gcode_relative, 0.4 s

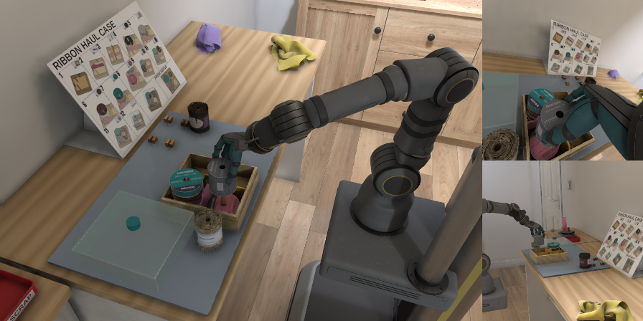R 422 185 147, 29 30 -91, 72 -69 0, 40, tips 13 3 105, 12 73 106, 5 37 53. Base. Camera 180 770 749, 24 -70 -67, -95 -32 0

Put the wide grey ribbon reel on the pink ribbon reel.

G91 G1 X-0.3 Y-0.2 Z-37.8 A-0.1 B0.4 C0.0 S24.6
